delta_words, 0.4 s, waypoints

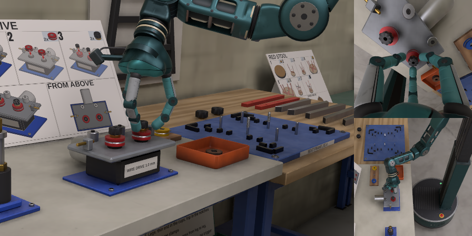R -51 250 1097, 0 100 0, 39 0 92, 34, tips 0 -26 152, 21 12 153, -21 12 152. Camera 356, 1 21 98, 100 -6 0

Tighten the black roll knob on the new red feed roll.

R left 1 up 1 ccw 44 close 12t500507500i494497499m506497500
